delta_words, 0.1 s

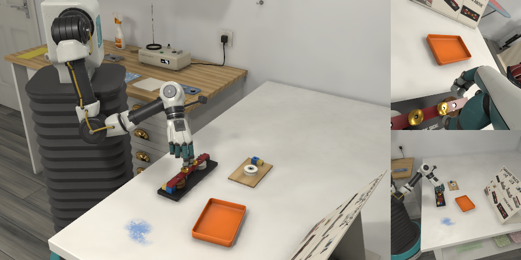R -30 725 1153, 0 100 0, 27 0 -96, 44, tips 15 17 124, 24 76 125, 6 75 125, -10 40 66, -22 39 59. Base. Camera 825, 0 47 88, 100 -1 0

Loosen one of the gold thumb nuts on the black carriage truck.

R down 13 cw 9 close 4t500502500i500499500m500499500r500500500l500500500 B500500500
